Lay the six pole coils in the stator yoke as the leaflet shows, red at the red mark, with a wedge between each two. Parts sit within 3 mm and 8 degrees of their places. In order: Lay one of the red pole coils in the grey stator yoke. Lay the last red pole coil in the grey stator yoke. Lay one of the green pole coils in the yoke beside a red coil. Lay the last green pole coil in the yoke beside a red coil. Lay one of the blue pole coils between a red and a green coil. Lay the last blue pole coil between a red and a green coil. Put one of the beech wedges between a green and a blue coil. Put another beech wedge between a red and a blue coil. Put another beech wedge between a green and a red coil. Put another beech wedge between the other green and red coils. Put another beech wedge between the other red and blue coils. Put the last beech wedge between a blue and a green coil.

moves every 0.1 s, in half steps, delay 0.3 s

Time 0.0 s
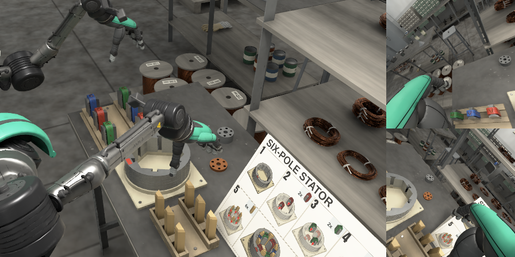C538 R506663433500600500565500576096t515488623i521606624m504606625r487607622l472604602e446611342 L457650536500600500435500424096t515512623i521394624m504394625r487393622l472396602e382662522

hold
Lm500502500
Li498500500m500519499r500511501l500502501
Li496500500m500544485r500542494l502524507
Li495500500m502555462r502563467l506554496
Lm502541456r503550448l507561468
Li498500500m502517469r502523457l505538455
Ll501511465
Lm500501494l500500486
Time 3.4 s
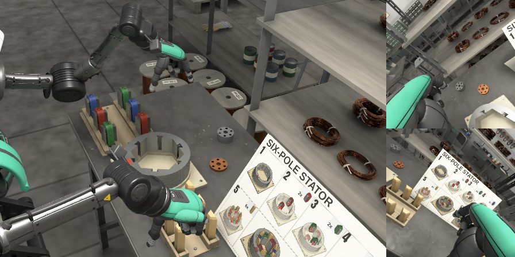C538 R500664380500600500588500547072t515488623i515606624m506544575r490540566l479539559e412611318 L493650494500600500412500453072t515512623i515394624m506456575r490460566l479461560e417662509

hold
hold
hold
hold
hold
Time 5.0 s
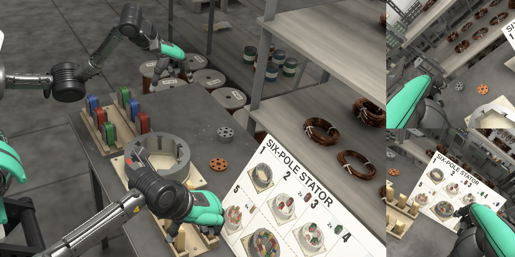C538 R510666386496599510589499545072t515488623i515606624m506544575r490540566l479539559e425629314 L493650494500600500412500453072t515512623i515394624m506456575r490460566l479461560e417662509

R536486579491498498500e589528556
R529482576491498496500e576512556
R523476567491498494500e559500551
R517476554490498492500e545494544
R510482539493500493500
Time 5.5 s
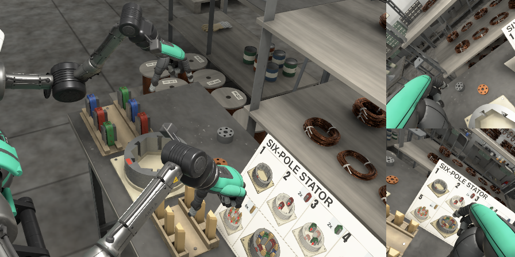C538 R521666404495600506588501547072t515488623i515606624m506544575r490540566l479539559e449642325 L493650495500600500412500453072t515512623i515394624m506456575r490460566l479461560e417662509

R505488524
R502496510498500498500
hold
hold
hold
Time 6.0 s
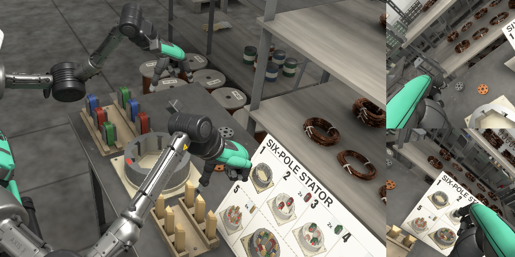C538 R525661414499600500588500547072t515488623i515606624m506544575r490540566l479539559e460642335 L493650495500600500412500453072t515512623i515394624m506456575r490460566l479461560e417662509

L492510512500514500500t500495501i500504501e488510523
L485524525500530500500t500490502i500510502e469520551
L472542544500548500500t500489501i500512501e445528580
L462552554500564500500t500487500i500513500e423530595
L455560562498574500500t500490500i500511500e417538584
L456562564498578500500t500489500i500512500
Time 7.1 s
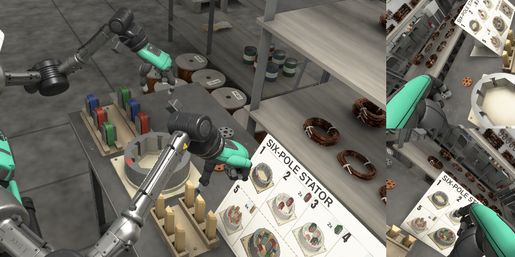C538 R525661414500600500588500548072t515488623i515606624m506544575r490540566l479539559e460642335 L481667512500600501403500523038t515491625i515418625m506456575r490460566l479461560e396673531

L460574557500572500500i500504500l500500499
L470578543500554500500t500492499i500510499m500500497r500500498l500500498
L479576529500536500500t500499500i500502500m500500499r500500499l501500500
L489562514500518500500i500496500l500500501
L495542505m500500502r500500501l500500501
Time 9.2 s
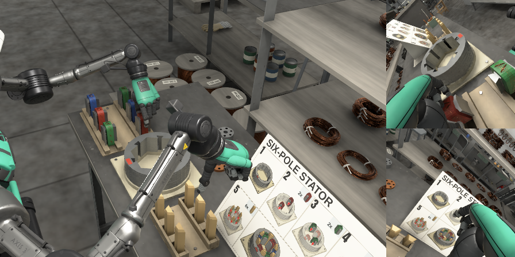C538 R525661414500600500588500547072t515488623i515606624m506544575r490540566l479539559e460642335 L467711532500600500454500589032t515486625i515421625m506456574r490460566l478461560e382683534

Lt500488500i500511500
Lt500488500i500512500
Lt500496499i500503499
Lt501489497i501510497m500500498r500500498l501500498
Lt501479494i502519494m500500497r500500497
Lt502476493i503522494m500500497l501500497
Lt502475493i503523493m500500497r500500497
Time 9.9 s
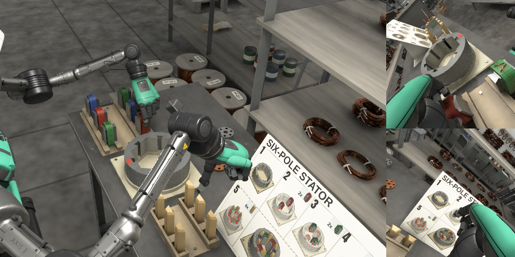C538 R525661414500600500588500547072t515488623i515606624m506544575r490540566l479539559e460642335 L467710532500600500454500589022t515479625i515428625m506456574r490460566l478461560e382683534

L500494498m500500497r500500497l501500497
L500488500m500500497r500500497
L500472500m500500497r500500497l500500498
L500450498m500500497r500499497l500500498
L499422496500500500500
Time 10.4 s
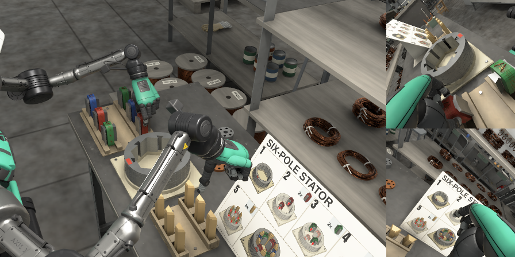C538 R525661414500600500588500547072t515488623i515606624m506544575r490540566l479539559e460642335 L467711532500600500454500589020t515477624i516429625m506456569r490460561l479461555e382683534

R498498498 L499392494m500500497r500499498l500499498
L512384479498500500500e531450512
L531396453494500499500e541448502
L554428424488500500500m500499498r499499499l500499499e555462481
L572460402486500501500
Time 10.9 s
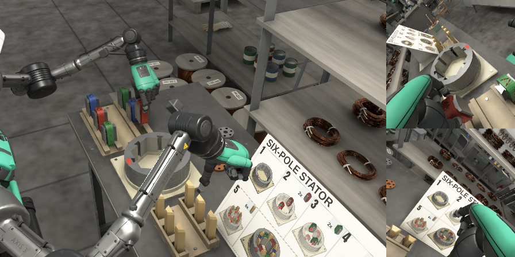C538 R525661414500600500588500547072t515488623i515606624m506544575r490540566l479539559e460642335 L467693532500600500454500589020t515477624i516429625m506456565r490459558l479460553e385679536

L583486392485498499500
L584496390485498499500r500499499l500499499
L574508402485500499500
L556528422487500498500e531498463
L535542452e509504484
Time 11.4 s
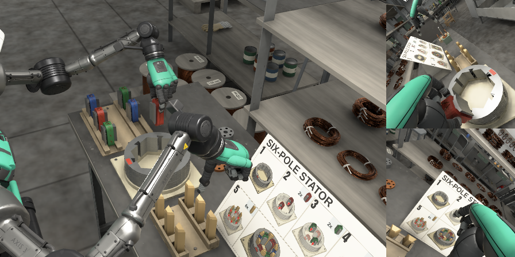C538 R525662414500600500588501547072t515488623i515606624m506544575r490540566l479539559e460642335 L484682510500599490453509588020t515477624i516429625m506455562r490458557l478459551e399670530

L515544481497498496500e497512496
L504530497
hold
hold
hold
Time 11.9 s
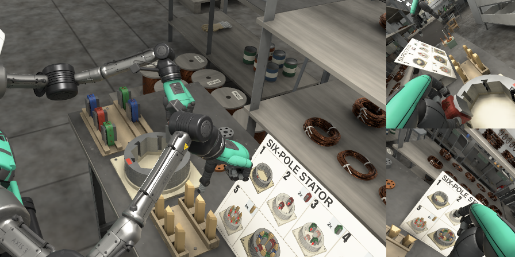C538 R525661414500600500588500548072t515488623i515606624m506544575r490540566l479539559e460642335 L495690495500599483453515587020t515477624i516429625m506455562r490458556l478458551e407670521

hold
hold
hold
L496494499
hold
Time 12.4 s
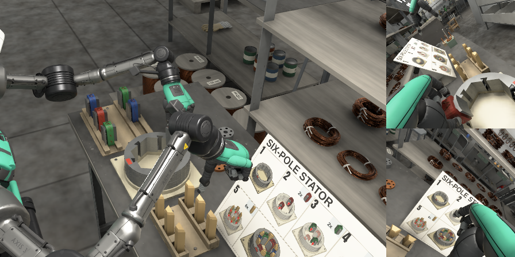C538 R525661414500600500588500547072t515488623i515606624m506544575r490540566l479539559e460642335 L495691495501599483453516587020t515477624i516429625m506455562r490458556l478458551e406671521

hold
hold
L500500502498500502500
L503506504497502505500
L500510502
L500508500
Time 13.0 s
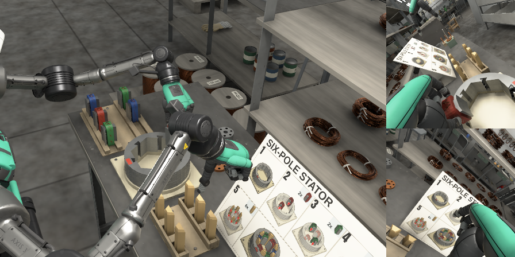C538 R525661414500600500588500547072t515488623i515606624m506544575r490540566l479539559e460642335 L494691495501599483453516587020t515477624i516429625m506455562r490458556l478458551e406671522

L499502504
L500498508
L498496509
L497496507502500500500
L498498498510500500500
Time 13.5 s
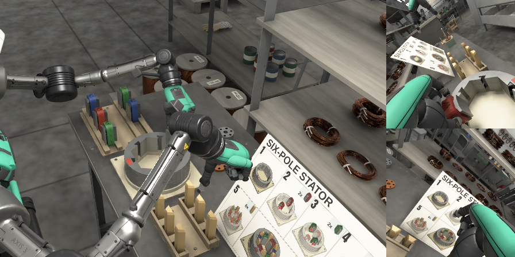C538 R525661414500600500588500547072t515488623i515606624m506544575r490540566l479539559e460642335 L495694496499598481454516587020t515477624i516429625m506455562r490458556l478458551e407671521

L500502490518500500500
L501506484525498501500
L501506484523498502500
L500500490515500501500t504476493r500499500
hold
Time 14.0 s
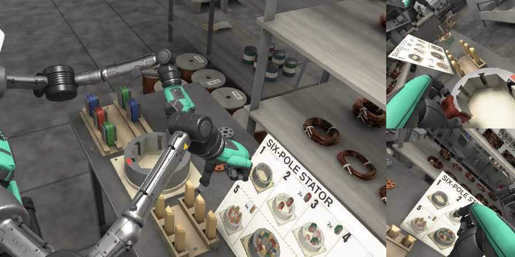C538 R525661414500600500588500547072t515488623i515606624m506544575r490540566l479539559e460642335 L495695496499599488454510588020t514477624i516429625m506455562r490458556l478458551e407671521

L500494498
hold
L498496498
L498506500
L498520500
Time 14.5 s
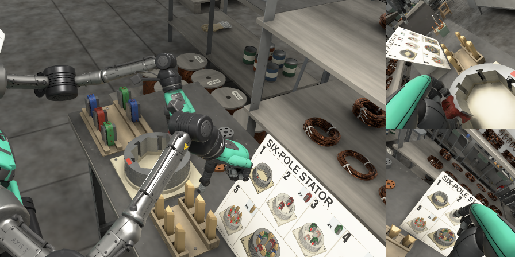C538 R525661414500600500588501547072t515488623i515606624m506544575r490540566l479539559e460642335 L495697494498600498453500588020t515477624i516429625m506455562r490457556l478458551e408670520

L498534500
L498540498
L498538500
L498530500
L498520500
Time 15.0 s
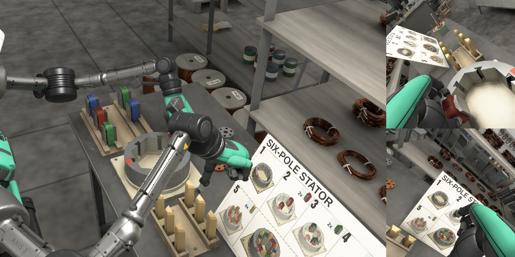C538 R525661414500600500588500547072t515488623i515606624m506544575r490540566l479539559e460642335 L495701494498600498453501588020t515477624i516429625m506455562r490457556l478458551e407672520

L498510498
L498500500
hold
hold
L498500500t502488498i501512498
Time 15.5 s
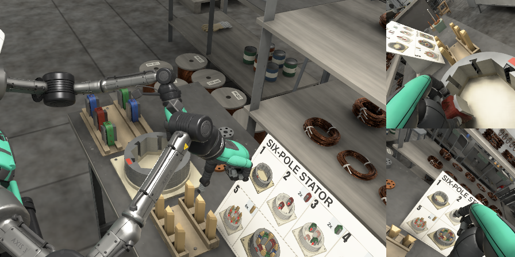C538 R525661414500600500588500547072t515488623i515606624m506544575r490540566l479539559e460642335 L495709494498600498453500589020t515477624i516429625m506455562r490457556l478458551e406675519

L498498500t500501500i500501500
Li500499500
L498496500t500501500i500499500
L498478500502500500500t500502500i500499500
L496456501t500503500i500498500
L487432509502500498500t500507500i500494500m500501504r500502503l500502503
L471422520502500498500i500494500m500501506r500503504l500501503
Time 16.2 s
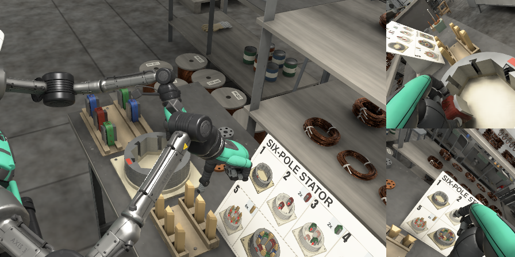C538 R525661414500600500588500547072t515488623i515606624m506544575r490540566l479539559e460642335 L495709494498600498453500588024t515479624i515426625m506455562r490457556l478458551e406675519

L441438540t500504500i500497500m500499507r500502506l501502506e457498551
L413466556m500500506l501500504
L397488567500500500500i500501500m500500505l500500503
L396496570m500501504r500500502l500500502
L396500570r500500502
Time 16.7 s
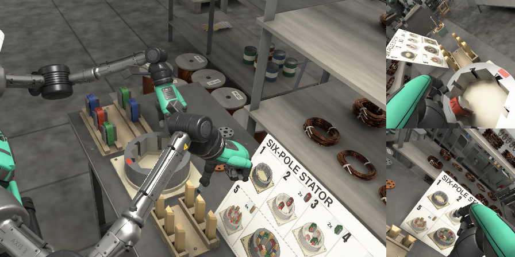C538 R525662414500600500588500548072t515488623i515606624m506544575r490540566l479539559e460642335 L487693500500600500453500588033t515486624i515420625m506455569r490460561l478460555e402673525

L394502570r500500502
L392502570r500500502l501500501
L390504571r500500502
L390504571l500501501
L393504568l500501501
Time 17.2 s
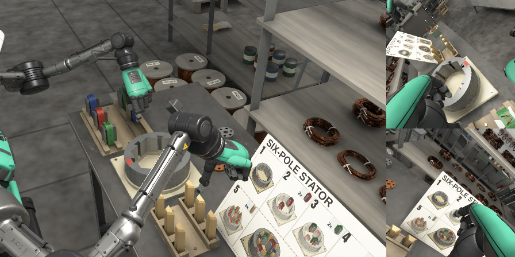C538 R525661414500600500588500548072t515488623i515606624m506544575r490540566l479539559e460642335 L460692518501600501453500588032t515486624i515421625m506456574r490460564l478460558e379678539

L410510559
L430522547
L457530529
L481532516
L495532507500500502500
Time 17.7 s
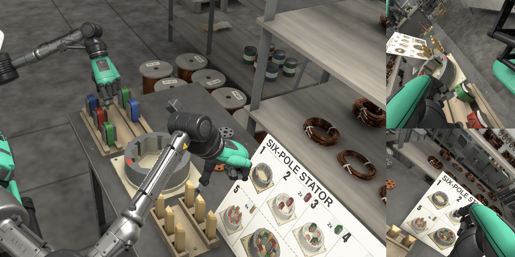C538 R525661414500600500588500548072t515488623i515606624m506544575r490540566l479539559e460642335 L435694534501600501453500588032t515486624i515421625m506456574r490460566l479461560e352676546

L499536504
L498544500
L498546500
L498538500
L498526500
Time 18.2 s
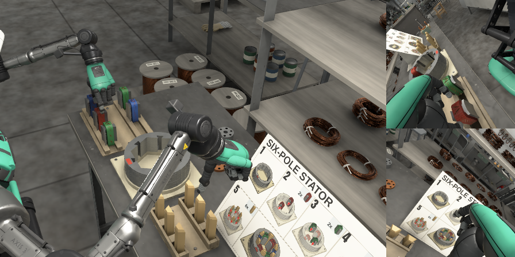C538 R525661414500600500588500547072t515488623i515606624m506544575r490540566l479539559e460642335 L431703538500600500453499588032t515486624i515421625m506456574r490460566l479461560e345677546

hold
L500504500
hold
hold
hold
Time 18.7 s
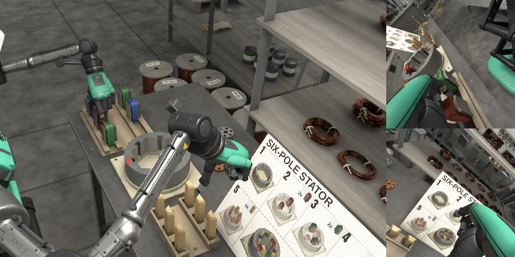C538 R525661414500600500588500547072t515488623i515606624m506544575r490540566l479539559e460642335 L430710538500600500453499588032t515486624i515421625m506456574r490460566l479461560e343679544

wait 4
Lt500494500i500505500
Lt500489500i500511500
Lt500488500i500512500
Lt500497500i500503500
Lt501491498i501510498m500500498r500500498l500500498
Lt502482495i503519495m500500497r500500497l501500497
Lt502477493i503523493m500500497
Lm500500497r500500497l501499497
L500496500t502476493i503526492m500500497r500500497
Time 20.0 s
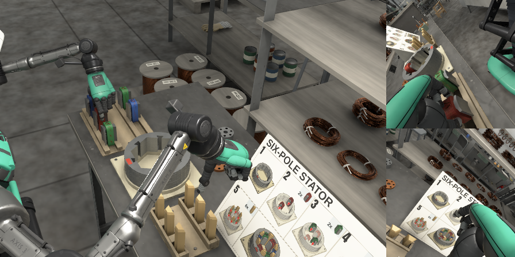C538 R525661414500600500588500547072t515488623i515606624m506544575r490540566l479539559e460642335 L430710538500600501453499588021t515478625i515427626m506456573r490460566l479461559e343679544

L502490500m500500497l500500498
L502476500m500500497r500500497l500500498
L500452500
L500424498500498500500t502475493m500500497r500499497l500499498
L503394493500494500500
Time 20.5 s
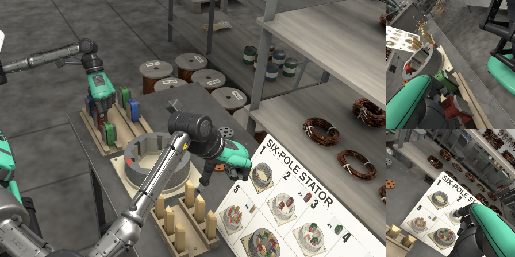C538 R525661414500600500588500547072t515488623i515606624m506544575r490540566l479539559e460642335 L430710538500600500453499588020t515477624i516429625m506456568r490460561l479460555e343679544

L511388482500476500500
L522404469502450502500i503524493m500499498r500499498l500499498
L530434457501430504500
L535462452501422504500
L535484450501418504500i502525492r499499499
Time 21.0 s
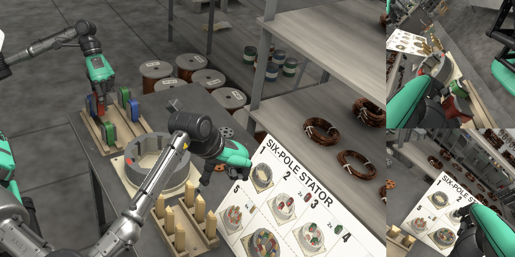C538 R525661415500600500588500547072t515488623i515606624m506544575r490540566l479539559e460642335 L432691536499600501447499585020t515478624i516429625m506456565r490459558l479460552e347674547

L535494448501418504500
L537496448498418502500
L537496448498418502500
L537494450498416502500
L535492450498416502500
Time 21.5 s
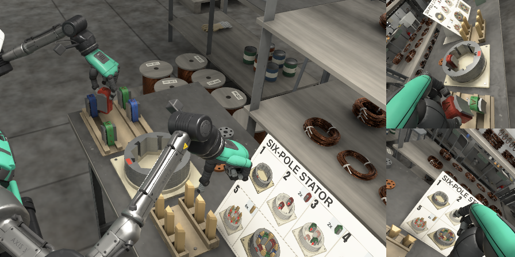C538 R525661414500600500588500547072t515488623i515606624m506544575r490540566l479539559e460642335 L440682525494600500406495534020t515477624i515429625m506455563r490458556l478459551e348672548

L535492448496416503500
L535494448496418503500e602484482
L535494448496418503500e600454488
L533494451498420502500e595424494
L533494451496420501500e591390494
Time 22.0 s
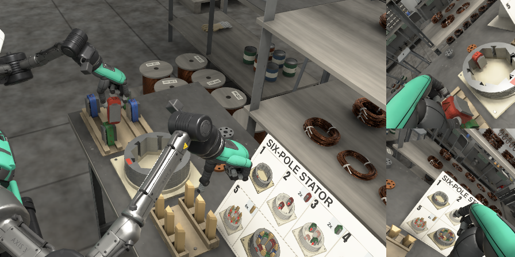C538 R525661414500600500588500547072t515488623i515606624m506544575r490540566l479539559e460642335 L449682512494600493408492462020t515477624i515429625m506455563r490458556l478459551e367675545

L533494453496420501500e585364487
L534492455496418499500e582364470
L533492453496416499500e576384452
L533492453496416499500e573408437
L531494451495418497500e566432430
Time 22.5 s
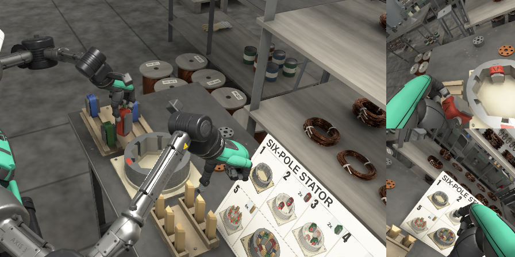C538 R525661414500600500588500547072t515488623i515606624m506544575r490540566l479539559e460642335 L458682499499599488455489411020t515477624i515429625m506455563r490458556l478459551e390654542

L529506451497424496500e557454430
L526522458497434496500e545470438
L521534471498452498500e531482453
L511534486498474498500e517486472
L501526496e506490489
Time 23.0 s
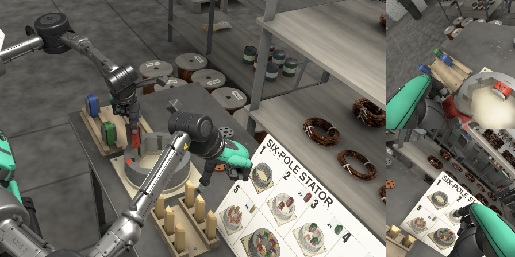C538 R525661414500600500588500547072t515488623i515606624m506544575r490540566l479539559e460642335 L467683486510599488525486404020t515477624i515429625m506455563r490458556l478459551e408632526

L498510500e500492498
Le498492500
hold
hold
L495500497501498496500
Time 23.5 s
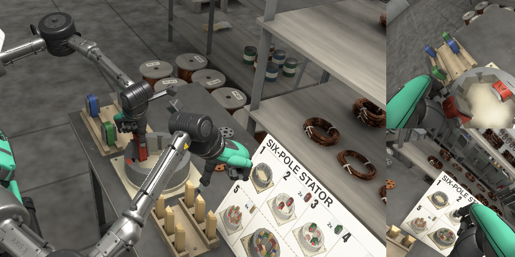C538 R525661415500600500588500548072t515488623i515606624m506544575r490540566l479539559e460642335 L470691483513599490546485412020t515477624i515429625m506455563r490458556l478459551e413629519

L493504495e496488501
L493508495501500496500e498486498
L495504497e499486496
L494502501e498492500
L493498505e496492503
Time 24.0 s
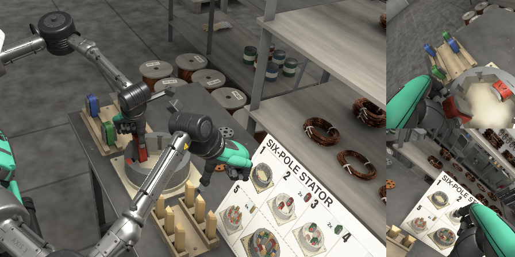C538 R525661414500600500588500547072t515488623i515606624m506544575r490540566l479539559e460642335 L469692482515598490546484413020t515477624i515429625m506455563r490458556l478459551e413629520

L493498505
L493498504500500502500
L499500496505500507500
L506500491511500514500e523496461
L512504487514500520500e528488444
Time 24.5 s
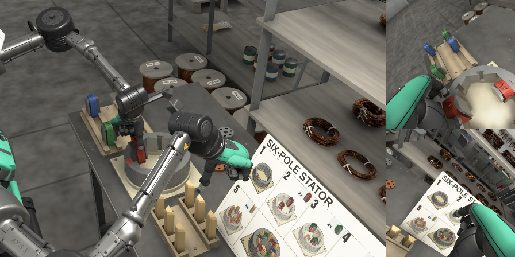C538 R525661414500600500588500548072t515488623i515606624m506544575r490540566l479539559e460642335 L468694483516598490545484412020t515477624i515429625m506455563r490458556l478459551e412626520

L512502489514500518500e528484437
L507500493510500510500e520490455
Le505494485
hold
Lt501475493r500499500
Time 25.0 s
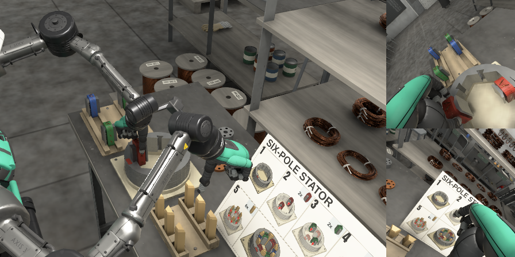C538 R525662414500600500588500547072t515488623i515606624m506544575r490540566l479539559e460642335 L470696481504600499547497412020t515477624i515429625m506455563r490458556l478459551e417625510

L500496500
L500510500
L500524500
L500536500
L500540500
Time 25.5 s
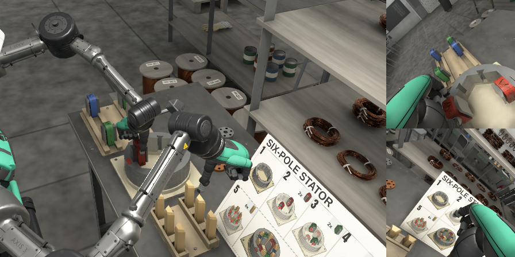C538 R525661414500600500588500547072t515488623i515606624m506544575r490540566l479539559e460642335 L470696481503600501547499412020t514477624i515429625m506455563r490457556l478459551e418625508

L500536500
L498528498
L498518498
L496510499
L498502500
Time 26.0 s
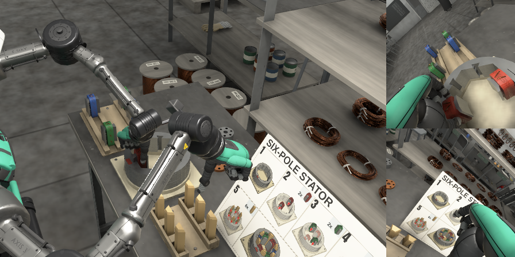C538 R525661414500600500588500547072t515488623i515606624m506544575r490540566l479539559e460642335 L470705481502600501547500412020t514477624i515429625m506455563r490457556l478459551e419630507

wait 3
L498500498t501487497i502513497
Lt499500500i500501500
Lt500501500i500499500
L500496500t500501500i500498500e501494496
L500476500500500502500t500501500i500498500e496482499
L499454504t500502500i500498500e495476503
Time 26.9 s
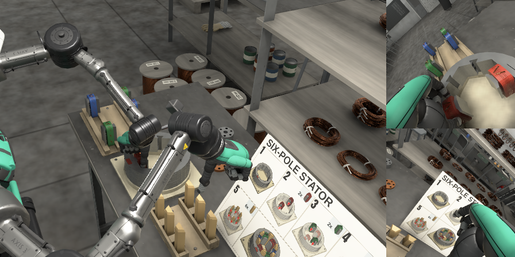C538 R525661414500600500588500547072t515488623i515606624m506544575r490540566l479539559e460642335 L470709481503600501547499412021t514478624i515428625m506455563r490457556l478459551e420632507

L496432519499500504500t500508500i500494500m500501504r500502503l500500502e485466517
L490424541t500506500i500495500m500502507r500503504l500501503e474444525
L480442575498500502500m500502507r500502506l501502506e460438543
L472472605m500500506l500501503e451458563
L467494623t501500500m500499504e447482574
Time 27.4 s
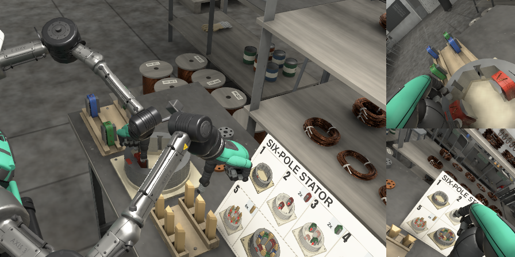C538 R525662414500600500588500547072t515488623i515606624m506544575r490540566l479539559e460642335 L470701482501600501546500411027t514482625i515424626m506456564r490457557l478459551e418627508

L468502625m500499503r500500502l500500502e443490572
L470502624r500500502
L467498623m500500501r500500502
L463500623r500500502l501500502
L463500623r500500502
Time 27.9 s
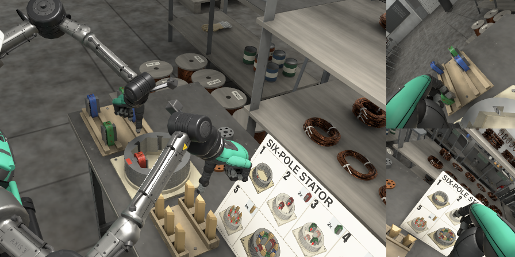C538 R525662414499600500588501547072t515488623i515606624m506544575r490540566l479539559e460642335 L463693508500600500546500411032t515486624i515421625m506457573r490460563l478460556e406618524

L466498625
L468496627
L468498627
L465502621e452506526
L470510604e463514522
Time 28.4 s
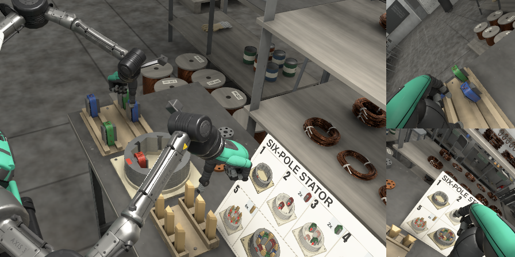C538 R525661414500600500588500547072t515488623i515606624m506544575r490540566l479539559e460642335 L455693540500600499546499411032t515486624i515421625m506457574r490460566l479460559e389619539

L479518582e475526519
L489526549e491530514
L494530524e496530511
L499532504e503528505
L500534498e505520503
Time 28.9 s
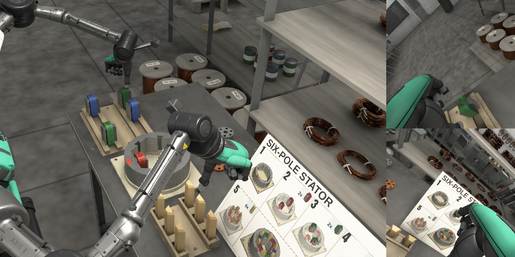C538 R525661414500600500588500548072t515488623i515606624m506544575r490540566l479539559e460642335 L447695568500600499546500411032t515486624i515421625m506457574r490460566l479460559e377623546

L500538500
L498542502
L498538500
L502526500
L500514500
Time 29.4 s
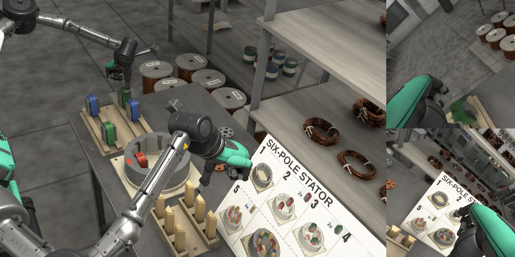C538 R525661414500600500588500547072t515488623i515606624m506544575r490540566l479539559e460642335 L447704571500600500546500411032t515486624i515421625m506457574r490460566l479460559e377629548

L500504500
hold
hold
Lt500494500i500506500
Lt500489500i500511500
Lt500488500i500512500
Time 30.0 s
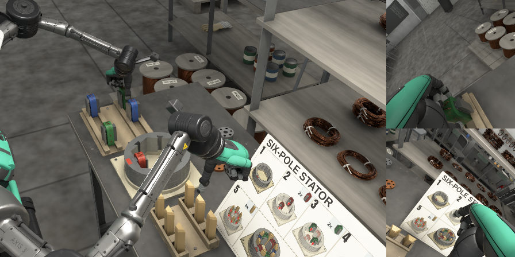C538 R525661414500600500588500547072t515488623i515606624m506544575r490540566l479539559e460642335 L447710571500600500546500411032t515486624i515421625m506457574r490460566l479460559e379631548

Lt500496499i501504499
Lt501490497i502510497m500500498r500500498l500500499
Lt502480495i503519495m500500497r500500497l500500497
Lt502476493i503522493m500500497
Lm500500497r500500497l501499498
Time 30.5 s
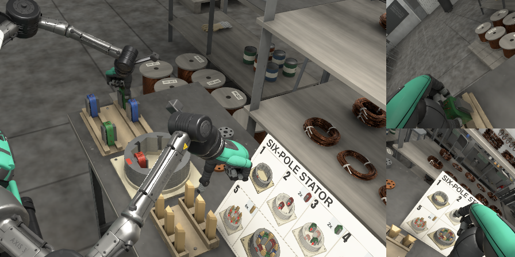C538 R525661414500600500588500547072t515488623i515606624m506544575r490540566l479539559e460642335 L447710571500600500546500411022t515480625i515428625m506457574r490460566l479460559e379631548

L500496500t502474493i503523493m500500497r500500497l501499498
L500490500t502475493m500500497l501499498
L500474500m500500497r500500497l500500498
L502452500
L503424495m500500497r500499497l500500498
L504394489500502500500
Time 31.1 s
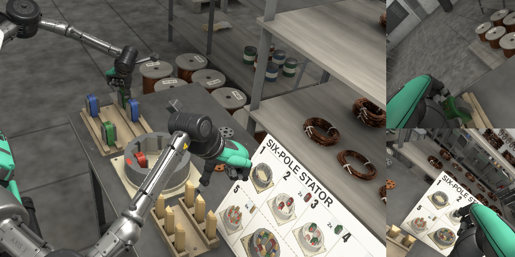C538 R525661414500600500588500547072t515488623i515606624m506544575r490540566l479539559e460642335 L447710571500600500547500411020t515478624i516430625m506457568r490460561l479459555e379631548

L508384470500516500500
L519396439498534500500m500499498r500499498l500499498
L531430408496554503500e490464492
L540466384495570503500e500476492
L548490372493578504500t503475493m500499499r499499499e509486492
